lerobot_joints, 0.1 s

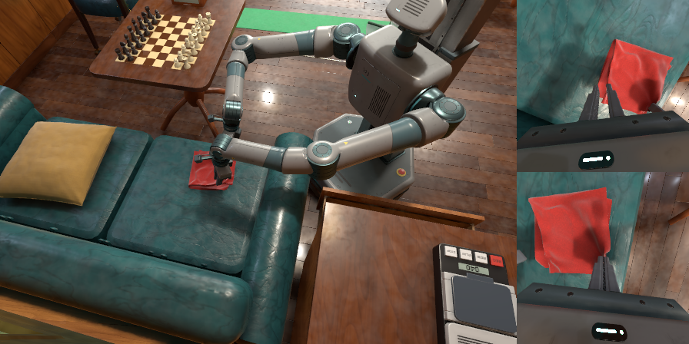R joints 76 45 -84 102 -112 82 104, 657 -266 485, 22 -3 -97, -70 -70 -14, 2. L joints 89 -8 -99 45 91 -70 44, 771 -131 531, 18 -13 -97, -17 -98 10, 18. Torso joints 320. Camera 885 471 1604, -22 -44 -87, -85 52 -5
{"right_j1.pos": 76.0, "right_j2.pos": 45.3, "right_j3.pos": -84.4, "right_j4.pos": 102.4, "right_j5.pos": -112.4, "right_j6.pos": 82.2, "right_j7.pos": 103.9, "right_grip.pos": 1, "left_j1.pos": 89.1, "left_j2.pos": -7.8, "left_j3.pos": -98.9, "left_j4.pos": 44.9, "left_j5.pos": 91.5, "left_j6.pos": -70.5, "left_j7.pos": 44.1, "left_grip.pos": 14, "t1.pos": 319.7}

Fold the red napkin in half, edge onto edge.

{"right_j1.pos": 76.1, "right_j2.pos": 45.2, "right_j3.pos": -84.3, "right_j4.pos": 102.5, "right_j5.pos": -112.3, "right_j6.pos": 82.4, "right_j7.pos": 103.9, "right_grip.pos": 0, "left_j1.pos": 89.1, "left_j2.pos": -7.8, "left_j3.pos": -98.9, "left_j4.pos": 44.9, "left_j5.pos": 91.5, "left_j6.pos": -70.5, "left_j7.pos": 44.1, "left_grip.pos": 14, "t1.pos": 319.7}
